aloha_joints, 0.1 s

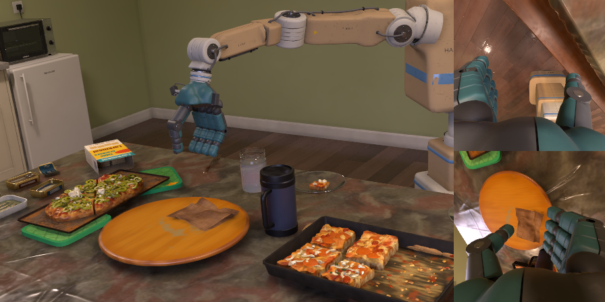R joints -11 97 39 -75 68 -1, 274 -947 207, 20 -26 -95, -58 75 -32, 68, tips 0 -48 180, 43 46 184, 14 46 184, -14 46 184, -43 46 184. L joints 54 16 65 18 -116 100, 652 241 94, -2 0 -100, 0 -100 0, 156, tips 0 97 180, 43 -93 183, 14 -93 183, -14 -93 183, -43 -93 183. Torso joints 440. Camera 1952 -1021 728, -95 10 -31, 13 99 -9
[0.946, 0.280, 1.128, 0.322, -2.021, 1.740, 1.00, 0.000, 0.097, 0.180, 0.043, -0.093, 0.183, 0.014, -0.093, 0.183, -0.014, -0.093, 0.183, -0.043, -0.093, 0.183, -0.195, 1.692, 0.685, -1.306, 1.193, -0.021, 0.44, 0.000, -0.048, 0.180, 0.043, 0.046, 0.184, 0.014, 0.046, 0.184, -0.014, 0.046, 0.184, -0.043, 0.046, 0.184, 0.440]

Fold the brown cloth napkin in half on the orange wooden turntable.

[0.946, 0.279, 1.127, 0.322, -2.020, 1.740, 1.00, 0.000, 0.097, 0.180, 0.043, -0.093, 0.183, 0.014, -0.093, 0.183, -0.014, -0.093, 0.183, -0.043, -0.093, 0.183, 0.045, 1.648, 0.534, -1.505, 1.376, -0.108, 0.45, 0.000, -0.049, 0.180, 0.043, 0.047, 0.184, 0.014, 0.047, 0.184, -0.014, 0.047, 0.184, -0.043, 0.047, 0.184, 0.440]
